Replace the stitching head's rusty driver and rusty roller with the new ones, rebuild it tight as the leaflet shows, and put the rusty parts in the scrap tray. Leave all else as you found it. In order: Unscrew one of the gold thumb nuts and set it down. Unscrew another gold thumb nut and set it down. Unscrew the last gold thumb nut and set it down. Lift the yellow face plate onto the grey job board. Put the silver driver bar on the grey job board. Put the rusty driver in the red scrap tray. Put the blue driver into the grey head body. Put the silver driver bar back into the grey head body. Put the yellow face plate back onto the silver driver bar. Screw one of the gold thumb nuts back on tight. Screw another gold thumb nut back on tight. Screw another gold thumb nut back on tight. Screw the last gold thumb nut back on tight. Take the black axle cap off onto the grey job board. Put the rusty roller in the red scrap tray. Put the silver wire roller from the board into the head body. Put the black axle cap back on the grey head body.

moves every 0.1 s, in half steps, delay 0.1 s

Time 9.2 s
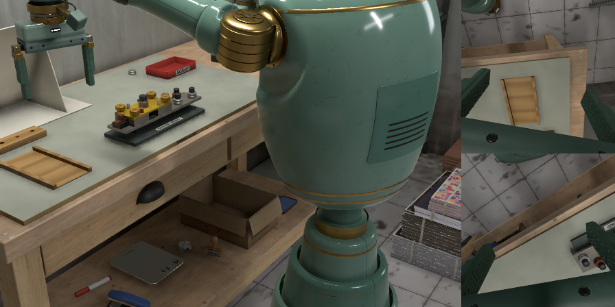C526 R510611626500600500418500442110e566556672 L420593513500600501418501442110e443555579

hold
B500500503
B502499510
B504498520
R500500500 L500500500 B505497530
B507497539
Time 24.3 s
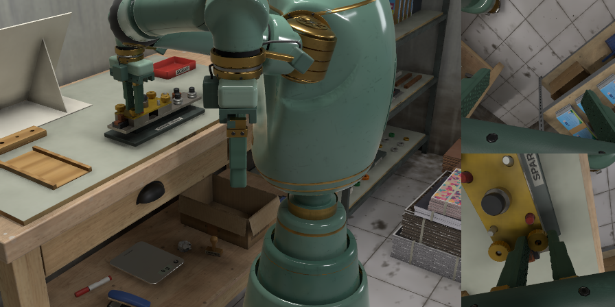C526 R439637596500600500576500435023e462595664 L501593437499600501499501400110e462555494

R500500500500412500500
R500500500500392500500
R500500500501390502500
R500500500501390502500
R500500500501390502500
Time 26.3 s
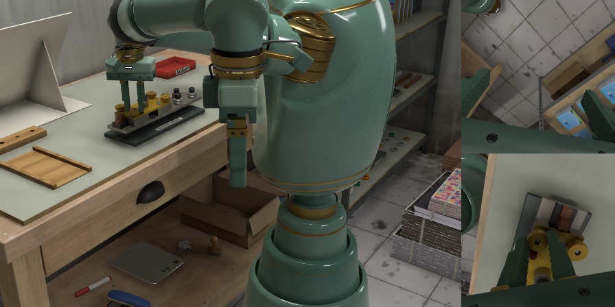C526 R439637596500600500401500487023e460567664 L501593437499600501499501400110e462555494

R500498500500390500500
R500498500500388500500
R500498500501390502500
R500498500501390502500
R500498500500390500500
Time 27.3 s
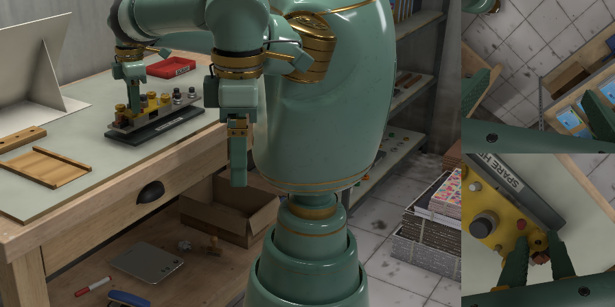C526 R439637596500600500539500408023e461560662 L502593437499600501499501400110e462555494

hold
R499500498498502501514
R499500498498502501510
hold
hold
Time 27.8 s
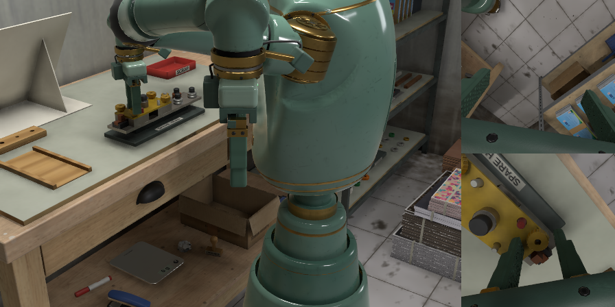C526 R439637596500600500540500408033e461560662 L501593436499600501499501400110e462555494

R503498501500508500500
R503498501500546500500
R500500500500588500500
R500500500500606500500
R501500502500610500500
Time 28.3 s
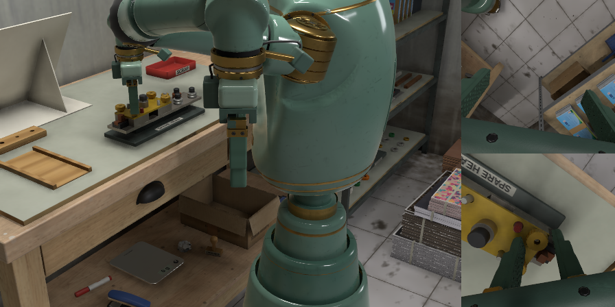C526 R439637596500600500497500400033e460561662 L501593436499600501499501400110e462555494

R503498501500612500500
R503500501500610500500
R500500500500610500500e498524505
R500498500500612500500
R501500502500612500500
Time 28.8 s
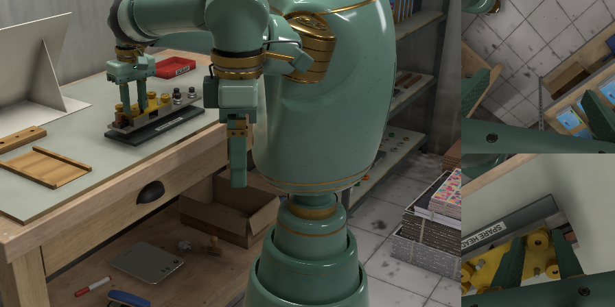C526 R439637596500600500412500452033e460566664 L501593436499600501499501400110e462555494

R503500501500610500500
R500500500500610500500
R502500499500610500500
R500500500500610500500
R501498502500610500500
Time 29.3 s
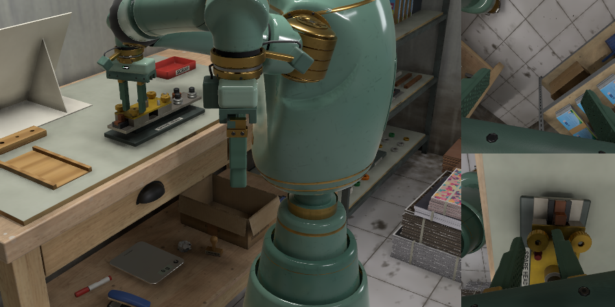C526 R439637596500600500415500552033e460572665 L501593436499600501499501400110e462555494

R501498502500610500500
R502500499500610500500
R502500499501608502500
R502500499500610500500
R500500500500612500500e500532500
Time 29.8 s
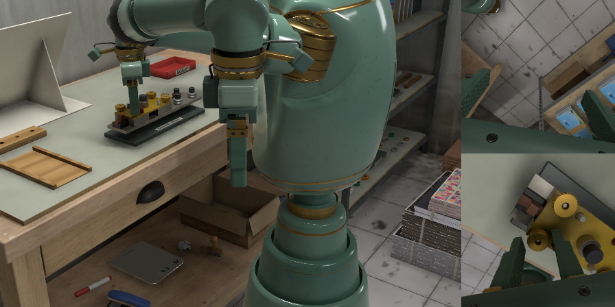C526 R439637596500600500501500600033e460578666 L501593436499600501499501400110e462555494

R501500502500612500500
R503500501500610500500
R500498500500610500500
R500500500502610499500
R500500500502610499500
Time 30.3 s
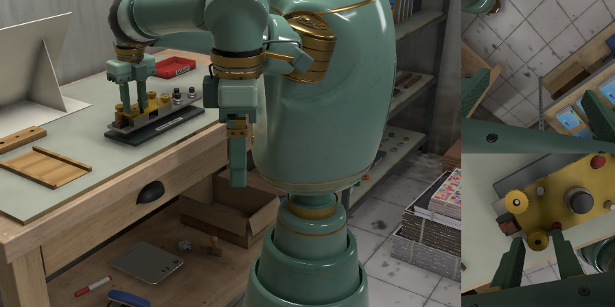C526 R439637596500600500587500549033e460586665 L501593437499600501499501400110e462555494

R502500499500610500500
R503500501500610500500
R503500501500612500500
R500500500500602500500
R500500500500564500500
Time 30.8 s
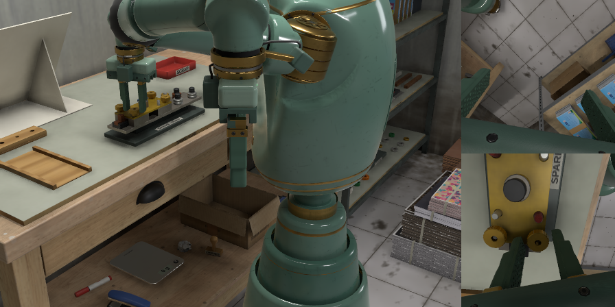C526 R439637596500600500587500450033e461593664 L501593437499600501499501400110e462555494

R500500500500522500500
hold
R503498501500500500480
hold
hold
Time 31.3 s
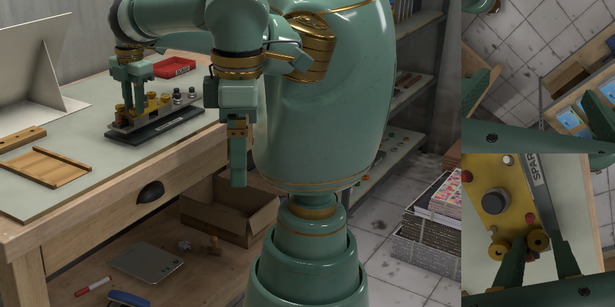C526 R439637596500600500576500435023e461594664 L501593436499600501499501400110e462555494

hold
R500498500500492500500
R500498500500454500500
R500498500500412500500e497482504
R500498500500394500500
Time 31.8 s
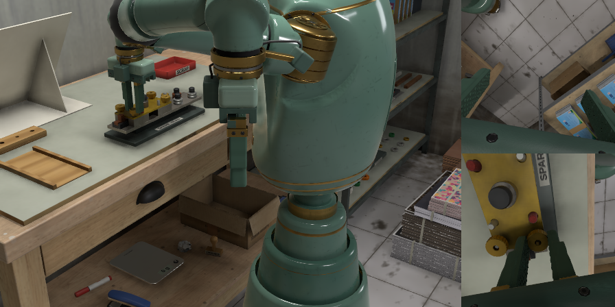C526 R439637596500600500593500463023e461592664 L501593437499600501499501400110e462555494

R500498500500388500500
R500498500500388500500
R500498500500390500500
R500498500500390500500
R500498500501390502500
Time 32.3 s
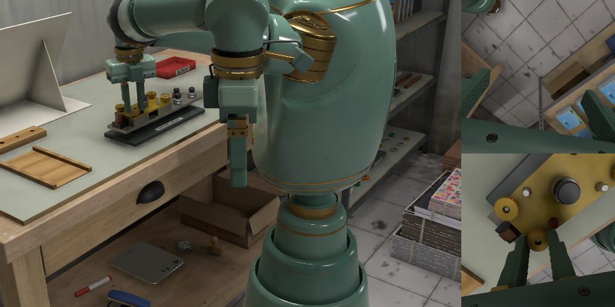C526 R439637596501600500578500562023e460584665 L501593437499600501499501400110e462555494

R500498500499390503500
R500498500498390501500
R500498500500388500500
R500498500501390502500
R502498499498390501500
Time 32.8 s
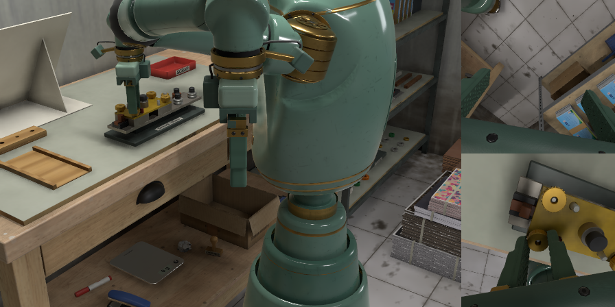C526 R439637596500600500486500599023e460576665 L501593437499600501499501400110e462555494

R502498499500390500500
R502498499500388500500
R502498499498388501500
R500498500500390500500
R500498500500390500500
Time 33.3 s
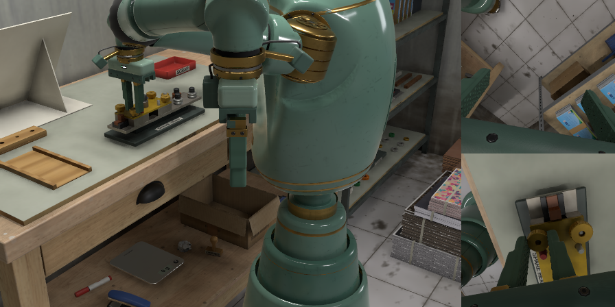C526 R439637596500600500407500538023e460569664 L501593437499600501499501400110e462555494

R502498499500390500500
R502498499500390500500
R502498499500390500500
R502498499500388500500
R502498499500388500500
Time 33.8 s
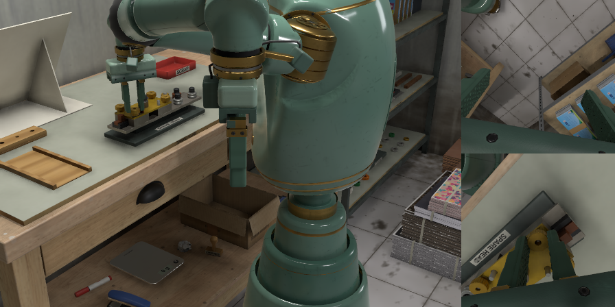C526 R439637596500600500421500439023e460564663 L501593437499600501499501400110e462555494

R502498499500390500500
R502498499500388500500
R502498499500390500500
R502498499500390500500
R502498499500396500500
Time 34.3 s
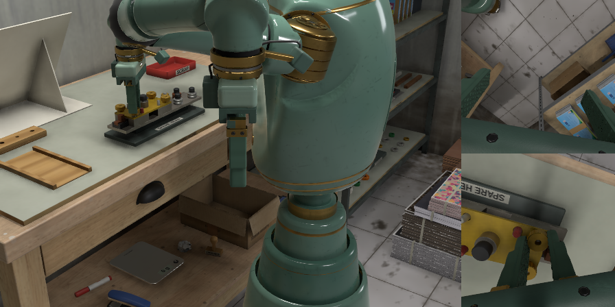C526 R439637596500600500512500401023e461560662 L501593437499600501499501400110e462555494

R502498499500434500500
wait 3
R501498497500500500514
R501498497500500500510
hold
hold
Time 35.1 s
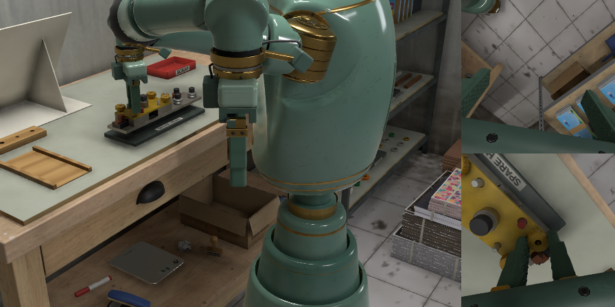C526 R439637596500600500540500409023e461559662 L501593437499600501499501400110e462555494

hold
hold
R501500502500526500500
R501500502500570500500
R501498502500600500500
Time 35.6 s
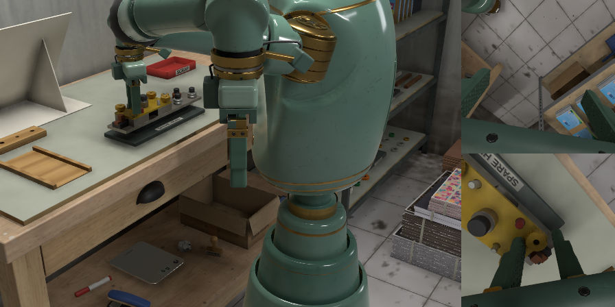C526 R439637596500600500527500404033e461560662 L501593436499600501499501400110e462555494

R500498500500610500500e498522510
R501500502500610500500
R501500502498612501500
R500500500498612501500
R500500500500610500500
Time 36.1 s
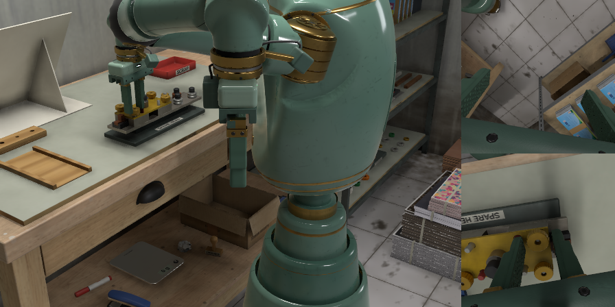C526 R439637596500600500431500428033e460565664 L501593437499600501499501400110e462555494

R502500499500610500500
R502498499500610500500
R501498502500610500500
R501500502500610500500
R502500499500612500500
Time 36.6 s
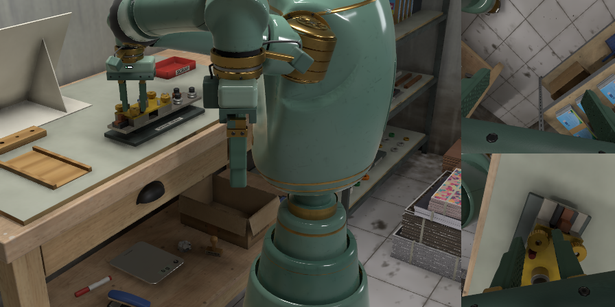C526 R439637596500600500403500523033e460569665 L501593436499600501499501400110e462555494

R500500500500610500500
R500498500500610500500
R503500501500610500500
R501500502500612500500
R500500500500612500500
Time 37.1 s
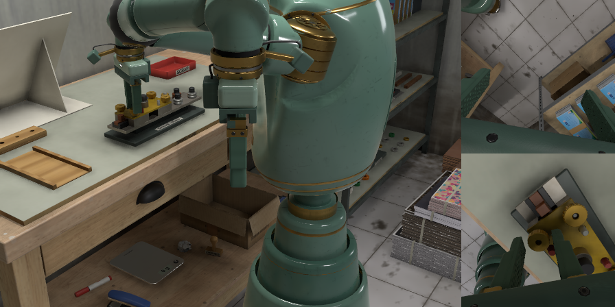C526 R439637596500600500470500595033e460575666 L501593436499600501499501400110e462555494

R502500499500610500500e500532500
R502500499500610500500
R501500502502612499500
R501500502502612499500
R502500499500612500500
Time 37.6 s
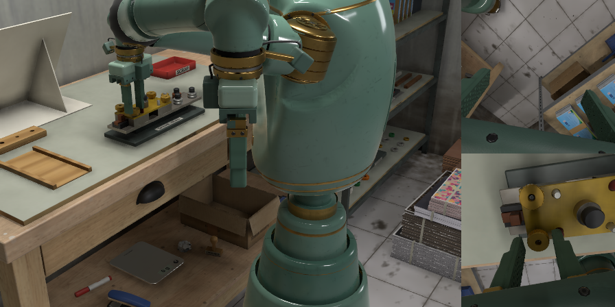C526 R439637596500600500568500573033e460583666 L501593437499600501499501400110e462555494

R502498499500608500500
R500498500500608500500
R500500500500610500500
R501500502500612500500
R501500502500610500500
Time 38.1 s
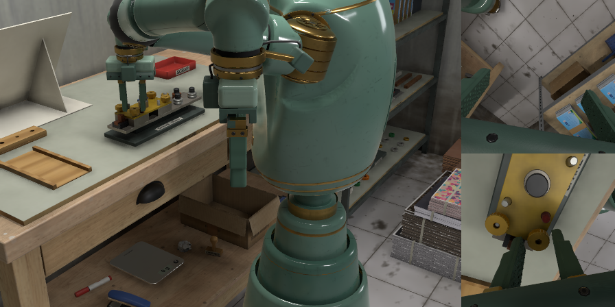C526 R439637596500600500598500479033e461590665 L501593436499600501499501400110e462555494

R502500499500586500500
R502500499502542499500
hold
hold
R501500502500498500480
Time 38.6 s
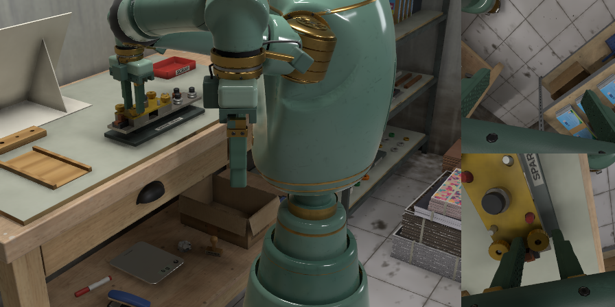C526 R439637596500600500576500435033e461593664 L501593436499600501499501400110e462555494

hold
hold
hold
R500500500498476501500
R500498500498430501500
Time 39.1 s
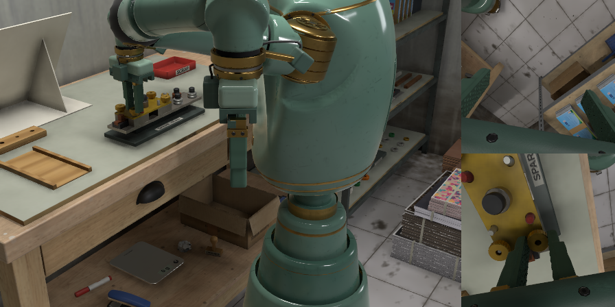C526 R439637596500600500577500437023e461593664 L501593436499600501499501400110e462555494

R500498500500400500500
R500498500501392502500e496474502
R500498500501390502500
R500498500500388500500
R500498500501390502500
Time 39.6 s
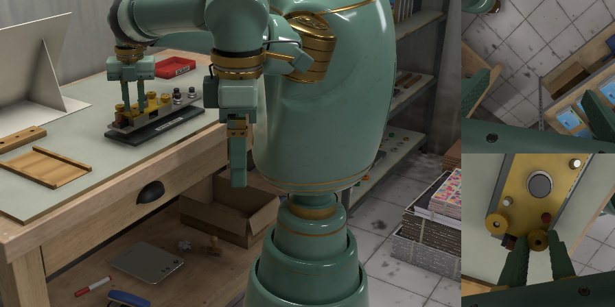C526 R439637596500600500597500525023e460585665 L501593437499600501499501400110e462555494

R500498500501390502500
R502498499501388502500
R502498499500390500500
R502498499500388500500
R502498499498390501500
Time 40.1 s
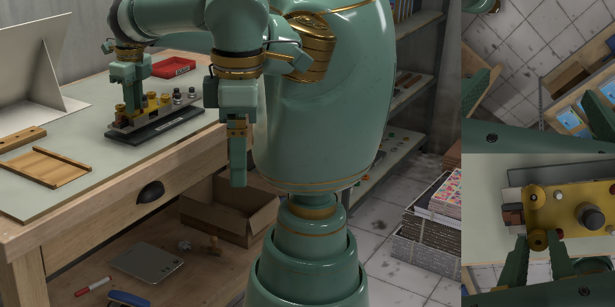C526 R439637596500600500527500596023e460577665 L501593437499600501499501400110e462555494

R502498499500390500500
R502498499500388500500
R502498499498390501500
R502498499500390500500
R502498499500390500500
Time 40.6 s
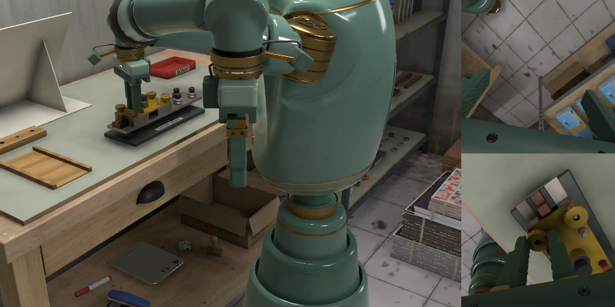C526 R439637596500600500431500572023e460571665 L501593437499600501499501400110e462555494

R502498499500390500500
R502498499500390500500
R502498499500390500500
R500498500500390500500
R500498500500388500500
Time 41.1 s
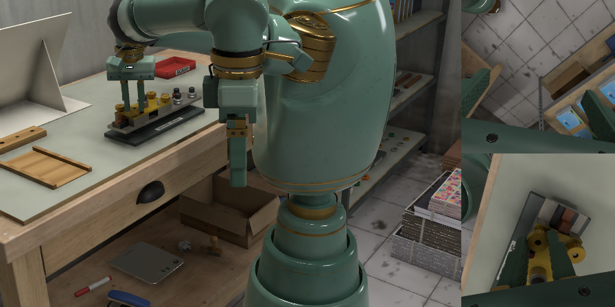C526 R439637596500600500403500477023e460565664 L501593437499600501499501400110e462555494

R500498500500388500500
R500498500500390500500
R502498499500390500500
R502498499500390500500
R500498500500388500500
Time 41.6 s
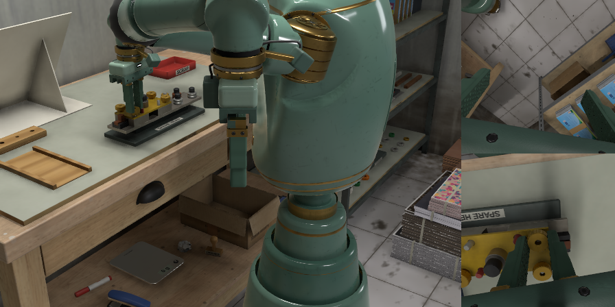C526 R439637596500600500471500404023e461561662 L501593437499600501499501400110e462555494

R502498499500388500500
R501498497500414500500
R501498497500458500500
hold
hold
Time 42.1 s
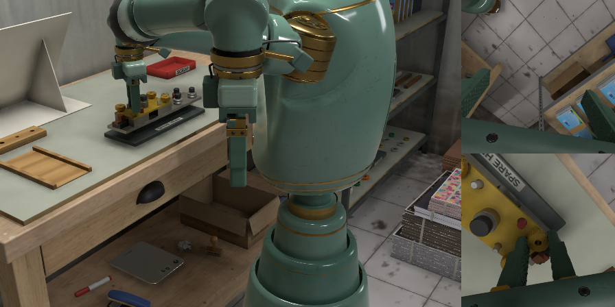C526 R439637596500600500540500408023e461559662 L501593437499600501499501400110e462555494

R502498499500500500515
R502498499500500500510
R500500500500508500500
R500500500500544500500
R501500502500584500500
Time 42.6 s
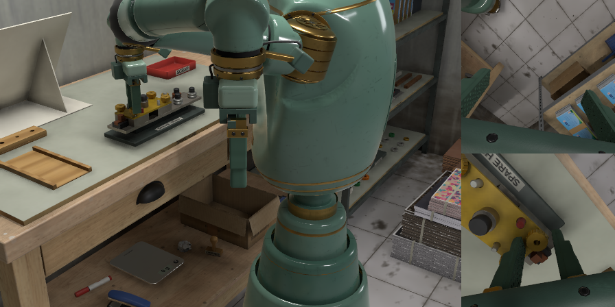C526 R439637596500600500534500406033e461559662 L501593436499600501499501400110e462555494

R500500500500600500500
R500498500500604500500e498518505
R501498502500604500500
R501500502501604502500
R502502499500604500500
